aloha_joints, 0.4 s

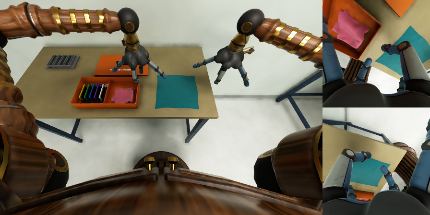R joints 66 87 -87 119 89 -94 -98, 586 -327 1008, 0 0 -100, -88 47 0, 48, tips 0 -34 179, 146 0 157, 0 33 179, -146 0 157. L joints 42 99 -95 116 95 -82 -116, 599 123 1007, 0 1 -100, 99 -16 0, 48, tips 0 34 179, 147 0 157, 0 -34 179, -145 0 158. Torso joints 304. Base. Head 0 61. Camera 102 -1 1530, 48 0 -88, 0 -100 0
[0.726, 1.722, -1.654, 2.026, 1.664, -1.434, -2.018, 0.24, 0.000, 0.034, 0.179, 0.147, 0.000, 0.157, 0.000, -0.034, 0.179, -0.145, 0.000, 0.158, 1.146, 1.523, -1.511, 2.080, 1.553, -1.649, -1.717, 0.24, 0.000, -0.034, 0.179, 0.146, 0.000, 0.157, 0.000, 0.033, 0.179, -0.146, 0.000, 0.157, 0.304, 0.000, 0.000, 0.000, -0.001, 1.066]

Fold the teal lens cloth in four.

[0.546, 1.677, -1.704, 1.954, 1.617, -1.404, -1.997, 0.24, 0.000, 0.034, 0.179, 0.147, 0.000, 0.157, 0.000, -0.033, 0.179, -0.146, 0.000, 0.157, 1.031, 1.488, -1.565, 2.062, 1.497, -1.614, -1.852, 0.25, 0.000, -0.034, 0.180, 0.145, 0.000, 0.157, 0.000, 0.034, 0.179, -0.146, 0.000, 0.157, 0.304, 0.000, 0.000, 0.000, -0.001, 1.065]
